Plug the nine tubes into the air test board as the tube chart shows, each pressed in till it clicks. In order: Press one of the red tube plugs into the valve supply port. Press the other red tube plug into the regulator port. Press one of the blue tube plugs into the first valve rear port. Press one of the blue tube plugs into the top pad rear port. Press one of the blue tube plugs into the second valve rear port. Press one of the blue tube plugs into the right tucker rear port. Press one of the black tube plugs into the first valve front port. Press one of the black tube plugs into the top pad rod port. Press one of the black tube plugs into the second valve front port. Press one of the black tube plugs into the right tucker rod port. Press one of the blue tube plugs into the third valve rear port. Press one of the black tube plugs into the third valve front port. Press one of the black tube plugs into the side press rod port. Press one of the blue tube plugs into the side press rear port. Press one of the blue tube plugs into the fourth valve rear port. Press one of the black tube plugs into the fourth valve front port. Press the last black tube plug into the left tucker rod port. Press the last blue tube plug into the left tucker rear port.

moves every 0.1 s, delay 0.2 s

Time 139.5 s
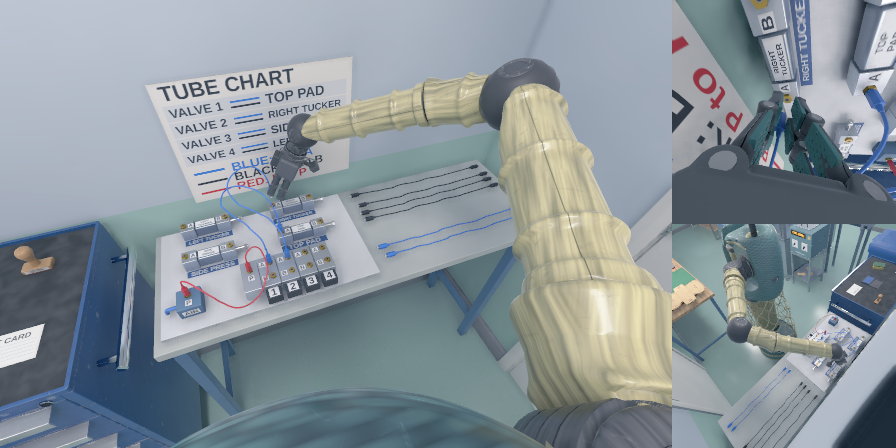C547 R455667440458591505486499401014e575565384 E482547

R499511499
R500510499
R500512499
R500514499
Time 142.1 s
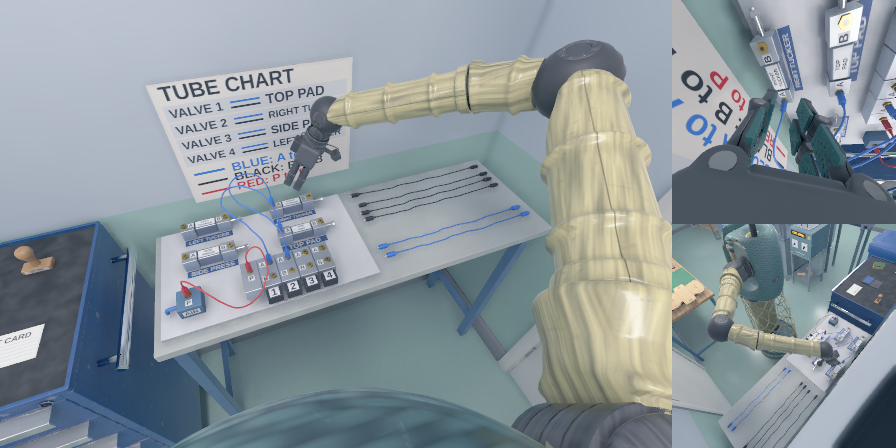C547 R476648440457590509471496404028e600552375 E482547

R554490513491536506500e537488478
R547492512489535505500e528491482
R539494511487534505500
R527498510484533506500
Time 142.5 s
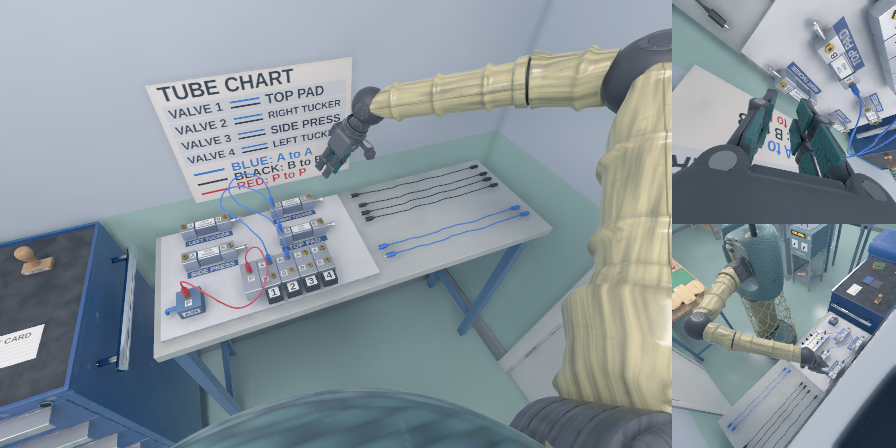C547 R500643445457588521428480433028e616547365 E482547

R519502510482533506500
R513503509481532506500e498499501
R509503508481531507500e498502502
R510504507480531507500e498503502
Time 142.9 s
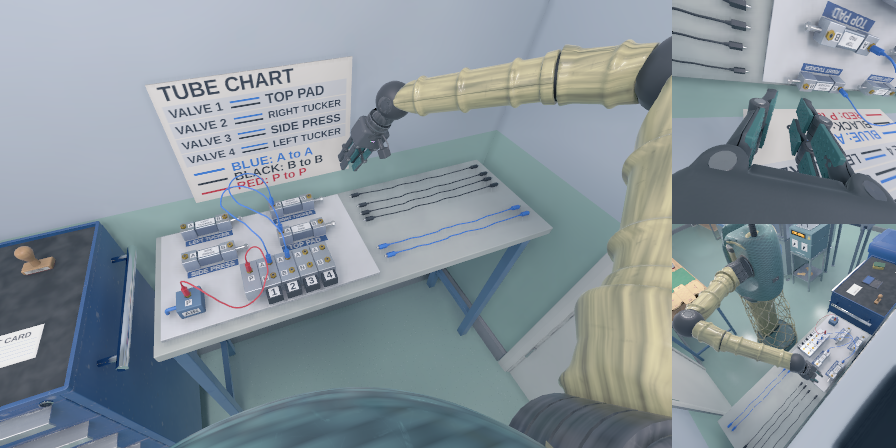C547 R511642449458589521410464476028e618545363 E482547

R510505506480530507500e498503502
R510507504479529508500e500507502
R511510503478527509500e503514502
R513514499477523510500
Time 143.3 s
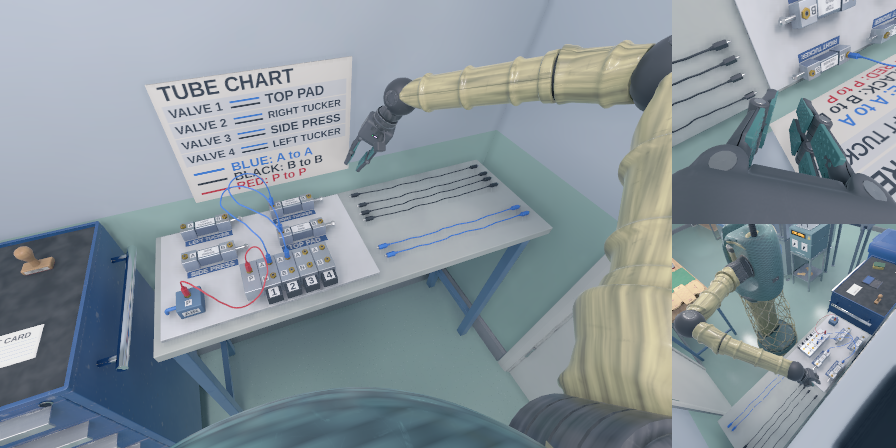C547 R516645453456589513419455537028e617547364 E482547

R515519495476520512500
R516523491476516514500
R516526488476512515500
R516528485477508516500
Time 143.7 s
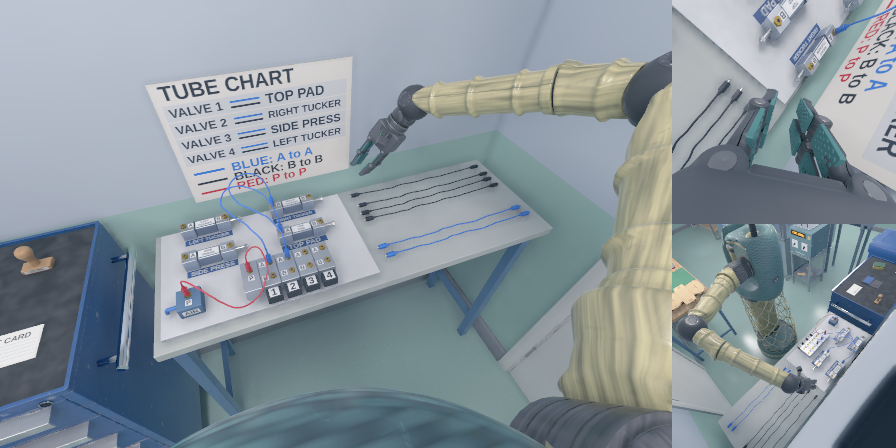C547 R521651452447585501442463572028e620554364 E482547

R516529483478506517500
R516528483480504517500
R515527483482503516500
R512522486485502514500e503535497
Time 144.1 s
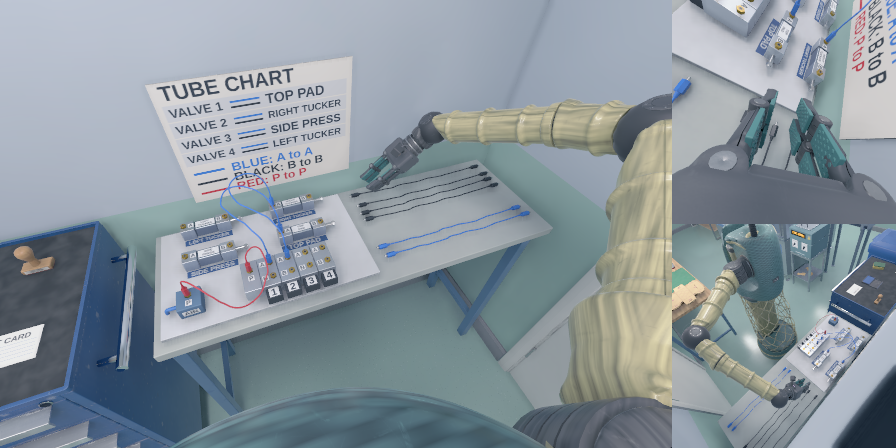C547 R530664445426564481462483591028e626575363 E482547

R509518489488502511500e502530497
R507513491491502508500
R504509493493501506500
R502506495495500504500
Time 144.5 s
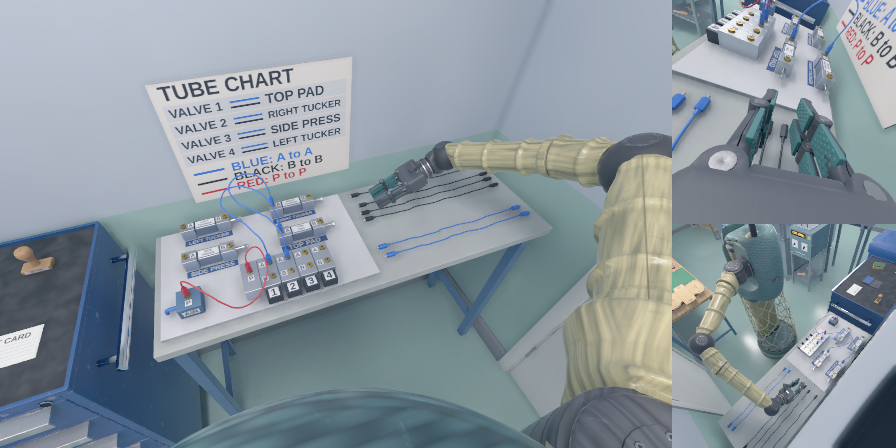C547 R535674439415544472467496594028e627587361 E482547

R501505497497500502500
hold
R500500499
hold
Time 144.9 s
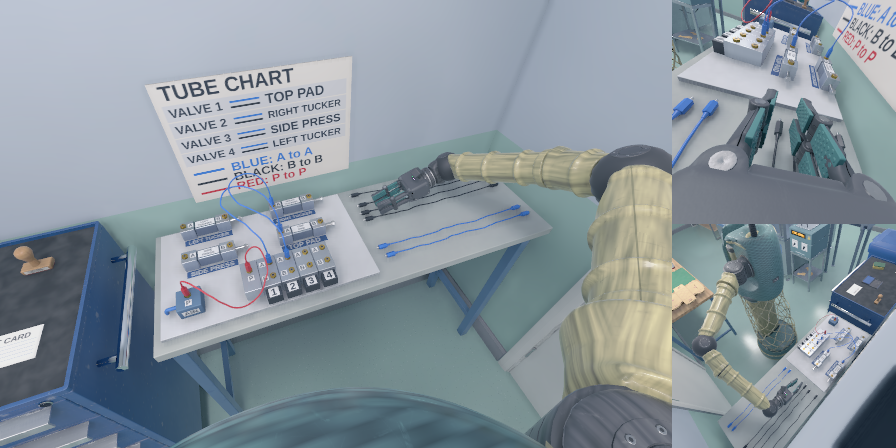C547 R536676438413538470468501595028e626589361 E482547

hold
hold
hold
R494509499
R489518498500499501500
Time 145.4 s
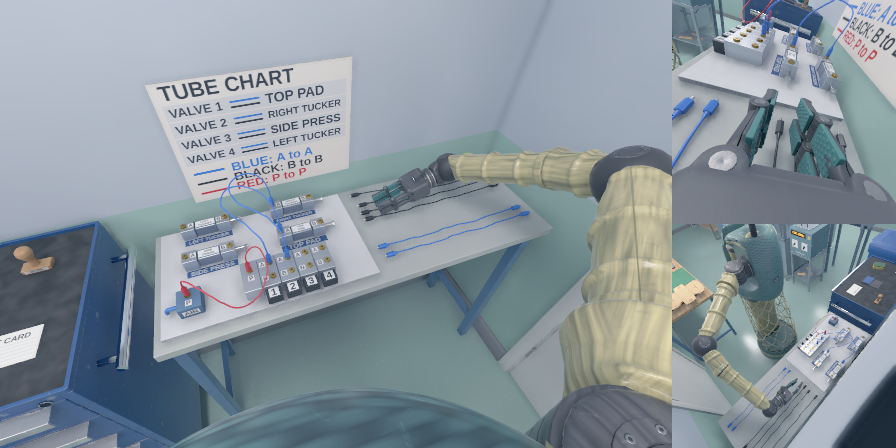C547 R536676438412538470468501595028e626589362 E482547

R488521498
R491518498500499500500
R495513498
R497511498
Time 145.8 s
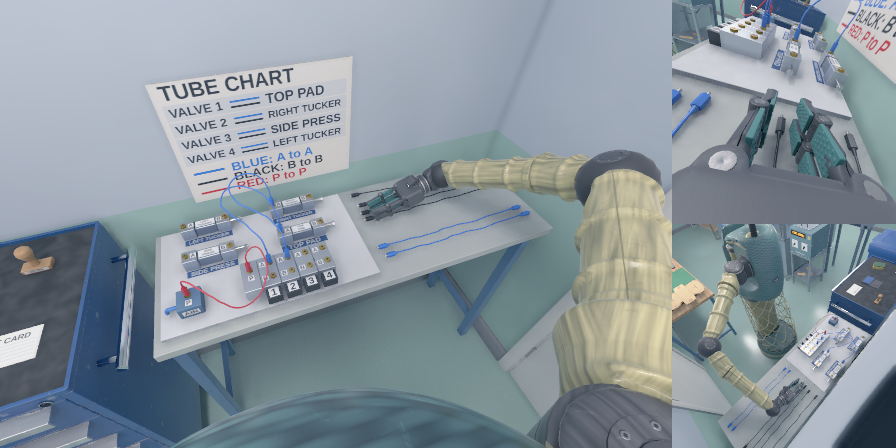C547 R532683437412537469467501594028e623593363 E482547

R498506499
hold
R499502500500500499490
R499502500500500499490
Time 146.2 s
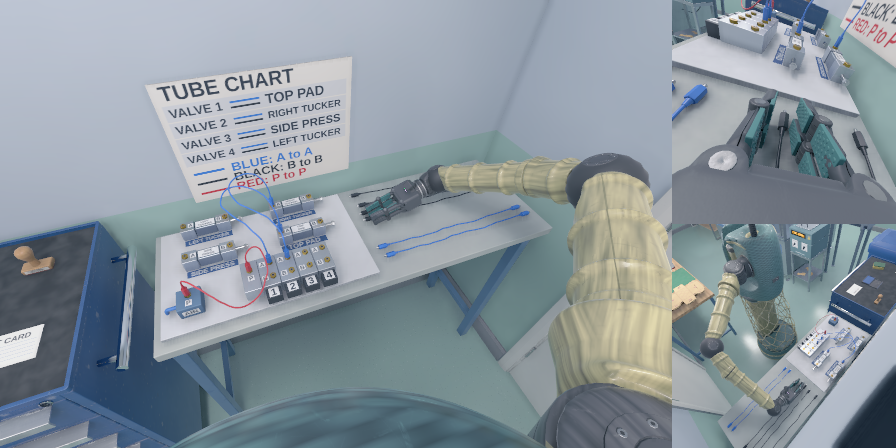C547 R531687437413537468466500594028e620595365 E482547

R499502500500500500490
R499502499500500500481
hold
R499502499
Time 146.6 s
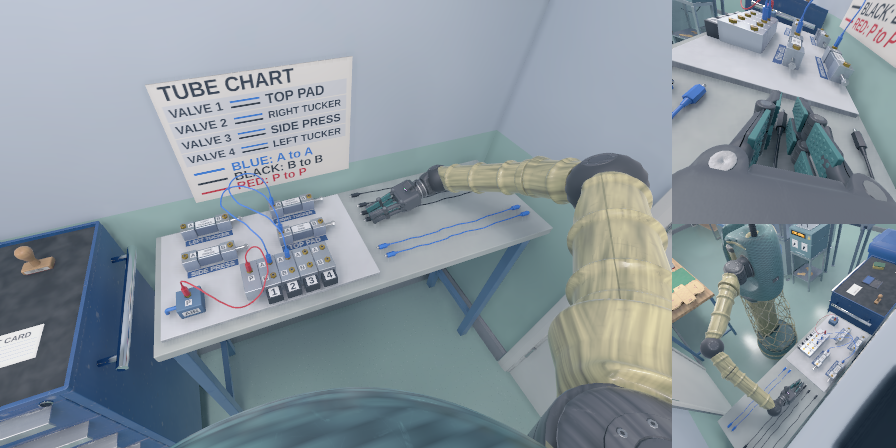C547 R531687437413537468466500594015e620595365 E482547

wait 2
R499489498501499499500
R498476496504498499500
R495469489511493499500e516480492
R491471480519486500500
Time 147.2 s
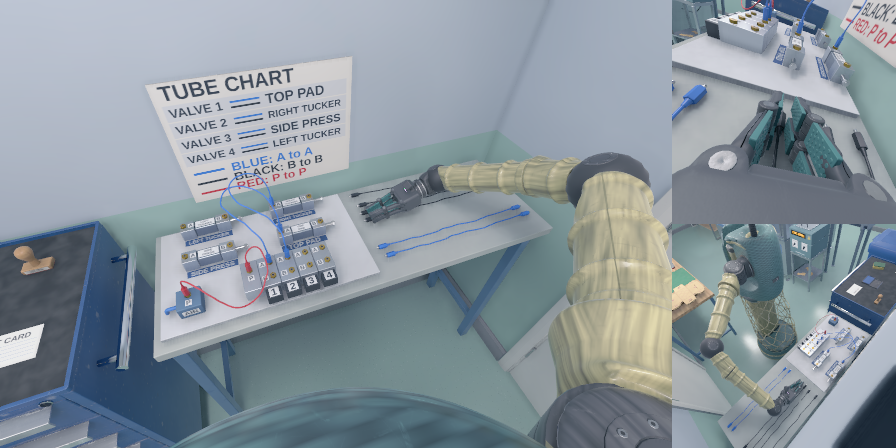C547 R531685437413537468466500594014e621594364 E482547

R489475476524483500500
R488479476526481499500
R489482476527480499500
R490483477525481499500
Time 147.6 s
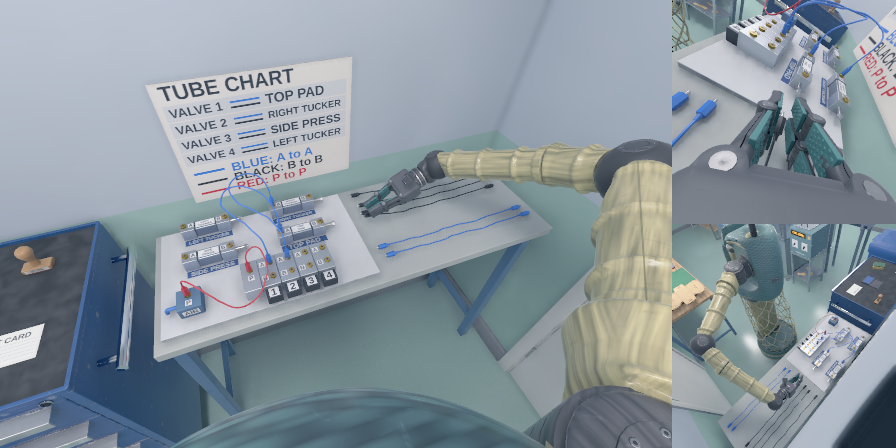C547 R528674430419546465451477584014e628585361 E482547

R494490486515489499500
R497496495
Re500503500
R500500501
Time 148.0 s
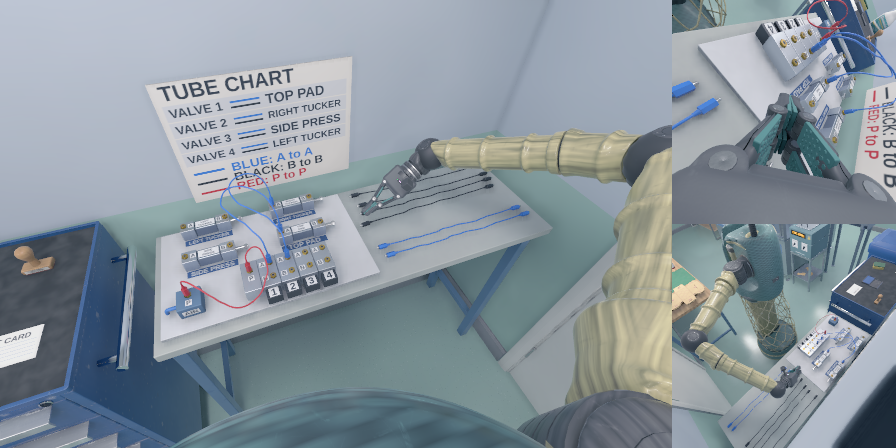C547 R524667422428560464433454558000e632578358 E482547

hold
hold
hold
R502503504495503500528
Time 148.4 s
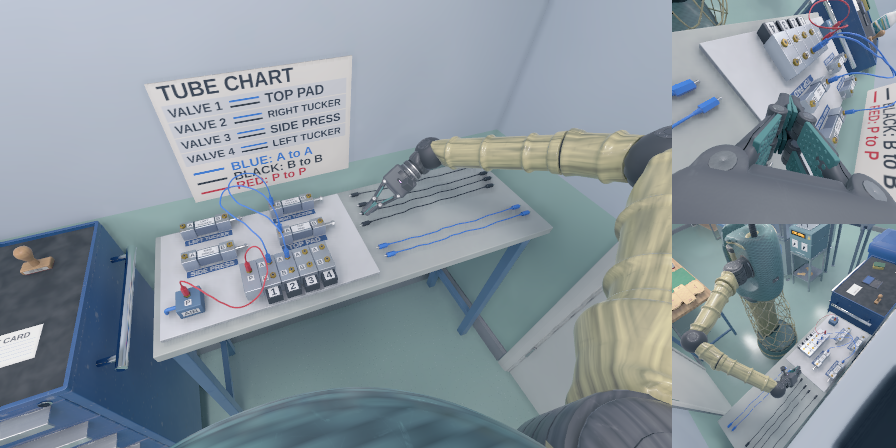C547 R524667422428560464433454558000e632578358 E482547

R506506508488507500500
R508510512483510500500
R509512514480511500500
R509512515479511500500
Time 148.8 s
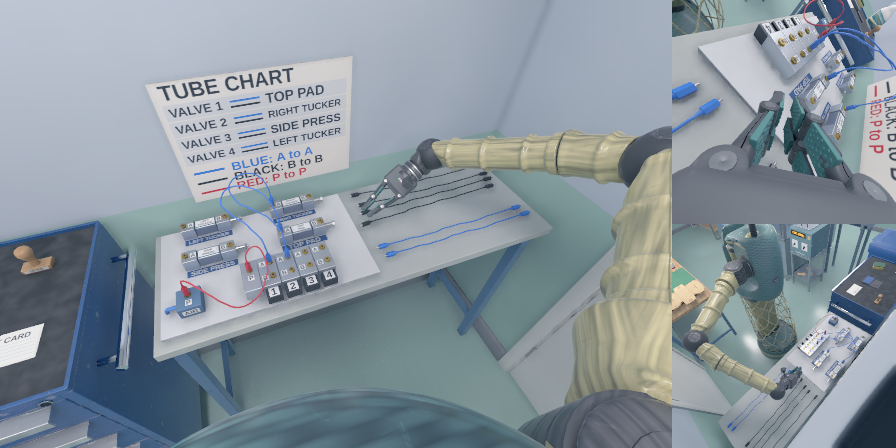C547 R526668423427557463436459565024e631579359 E482547

R509511514480511500500
R507509511483510500500
R507508508487508499500e495511503
R504505506490506499500e498510500
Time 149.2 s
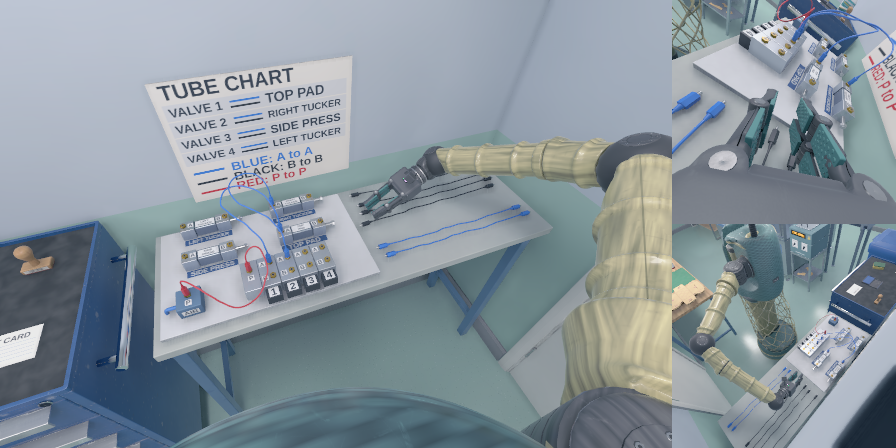C547 R530674430419544460450485585028e625586363 E482547

R502504505493504500500e497508501
R502502504495503500500
R501502502496502500500
R500500501498502500500
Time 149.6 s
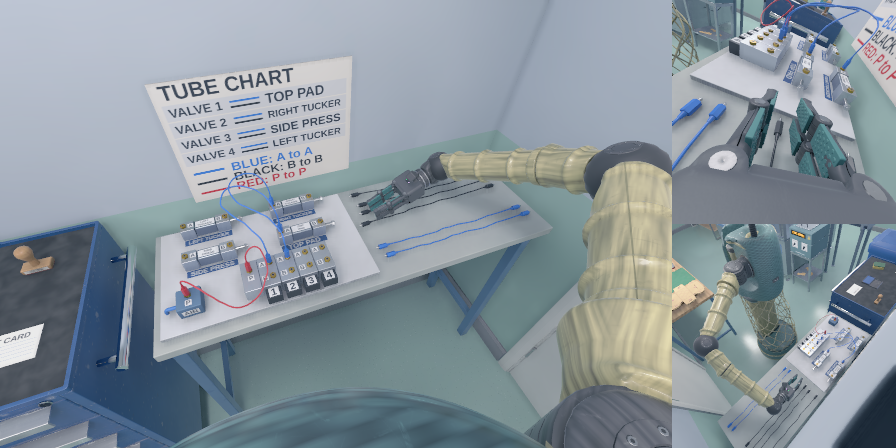C547 R532676433417539461456497590028e624589363 E482547

R500500500
hold
hold
hold
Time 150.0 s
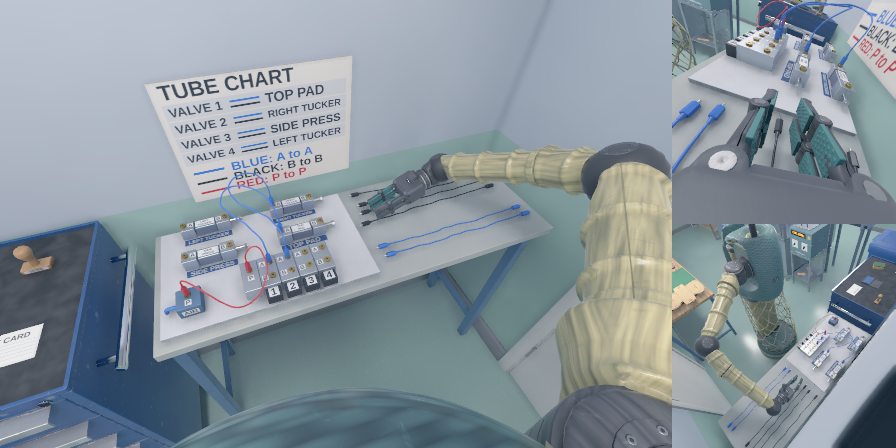C547 R533676433416537462459500591028e623589364 E482547

R493508499
R488517498
R488519497500501500500
R491515498
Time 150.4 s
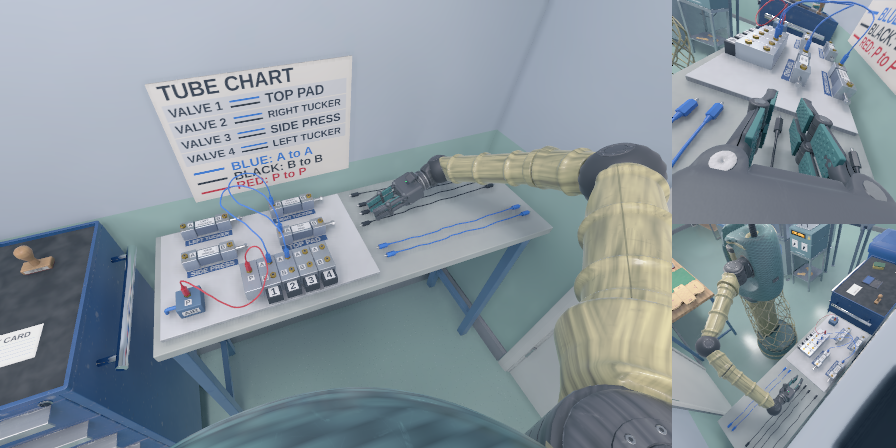C547 R531679433416537462459500591028e623590364 E482547

R495513498
R497510499
R498506499
R499502499
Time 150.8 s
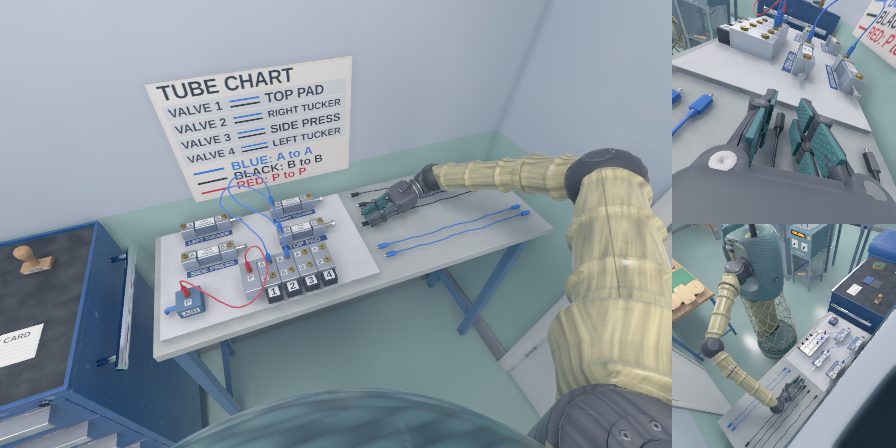C547 R528686433415537462459500591028e619594366 E482547

R499502499500500500472
hold
hold
hold
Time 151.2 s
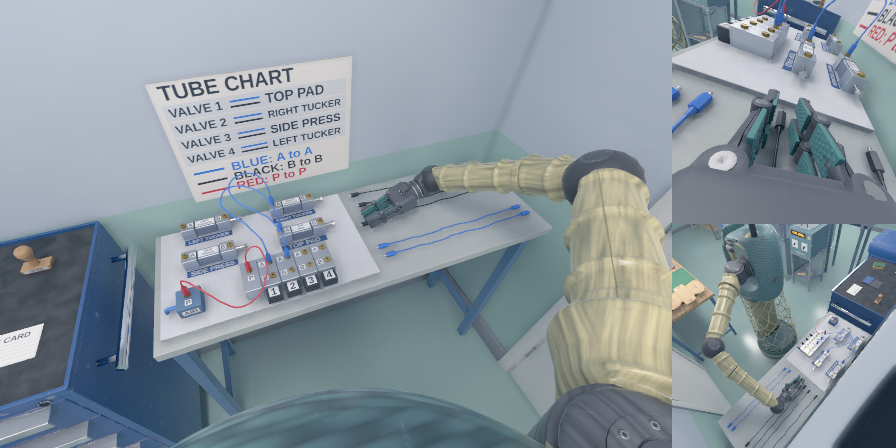C547 R528686433415537462459500591014e619594366 E482547

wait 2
R498488498502499499500
R497475496504498499500
R495468489512492499500e515478493
R492470480520486499500
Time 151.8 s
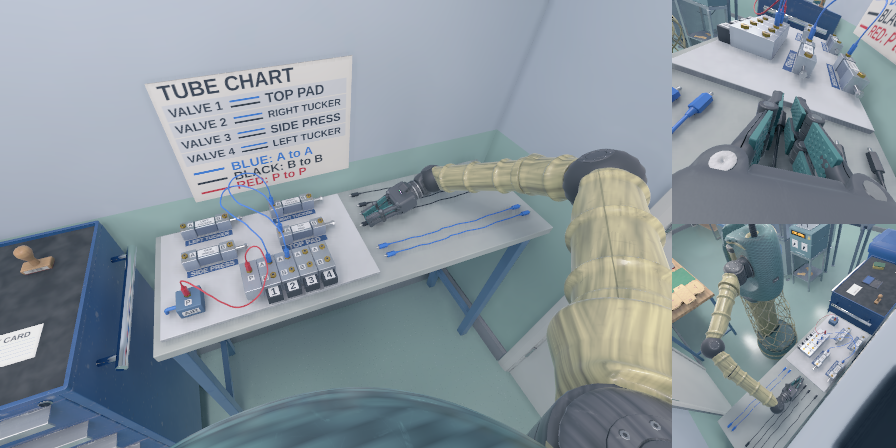C547 R528685432415537462459500591014e619593366 E482547

R489475476525483498500
R488478476527481498500
R488480476527480498500
R489481476527480498500e512479491
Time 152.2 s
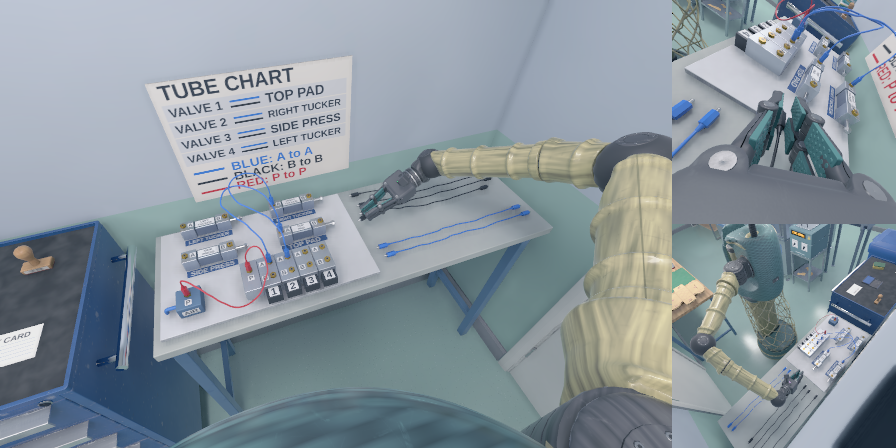C547 R524673425423549460444477580014e626582362 E482547

R489481476527481498500e514481489
R488480476527481498500
R484482473527482496500
R479485470526483494500
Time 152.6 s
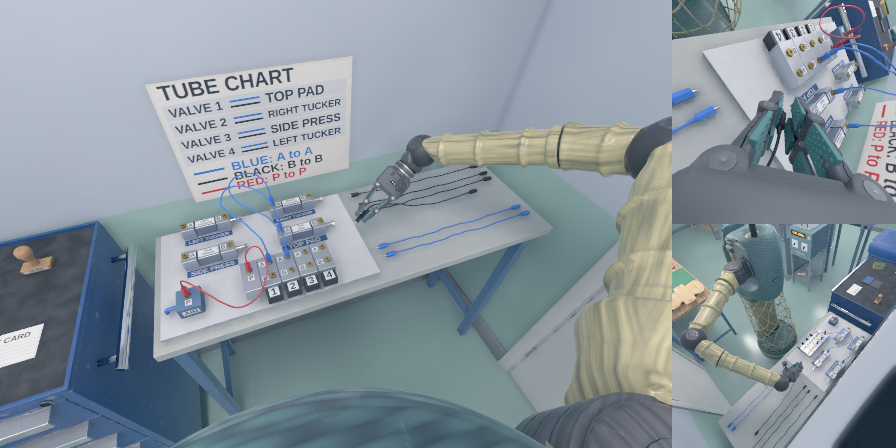C547 R519665414437570465423451540014e633572357 E482547

R472488465525485492500e495473500
R465492461524488489500e484467507
R461497460521492487500e469462516
R458499461519495486500e455455523
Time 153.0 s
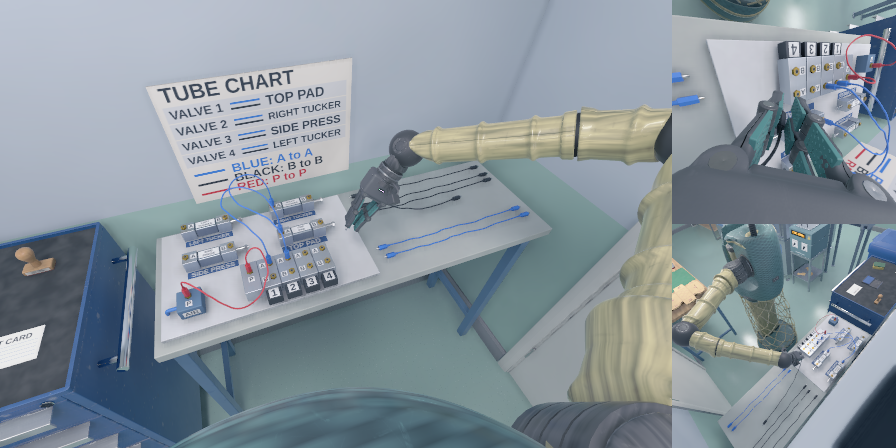C547 R511659403450584479414449504014e633563356 E482547

R459502463517496486500e443457526
R461502465515497487500e436462526
R463503466515497488500e431469525
R464502468515497488500e426476523
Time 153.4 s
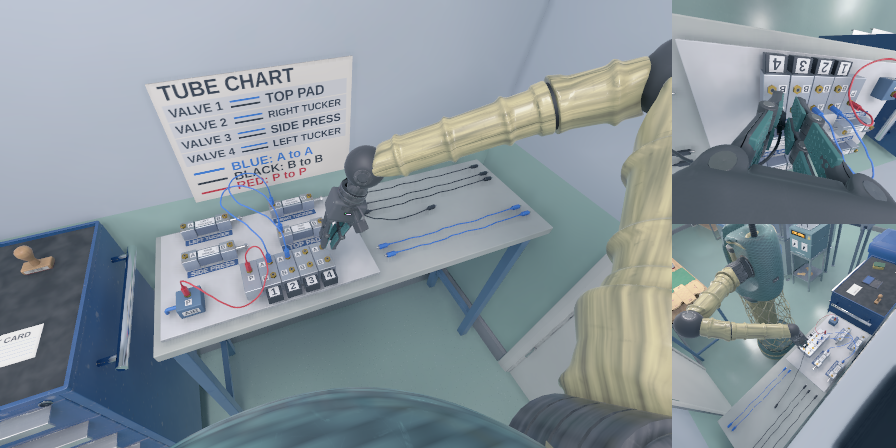C547 R493657386468595501406469483014e615544365 E482547

R465502471514498489500e426483519
R466503474512498491500
R469505483510496494500
R472507492509495496500
